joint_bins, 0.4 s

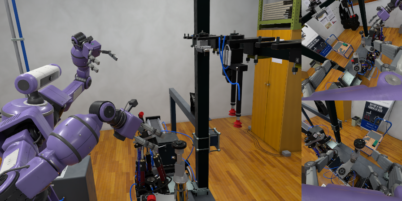R joints 32 87 6 122 -86 63 19, 521 -250 1314, 65 44 -62, 49 -87 -10, 110. L joints 66 90 20 117 -63 92 12, 358 220 1554, 64 -54 -54, -71 -68 -17, 128. Torso joints 537. Camera 448 -1118 1718, 10 95 -29, 99 -12 -6

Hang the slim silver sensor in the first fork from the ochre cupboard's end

164 101 66 111 83 128 121 219 128 128 129 128 128 129 128 255 128
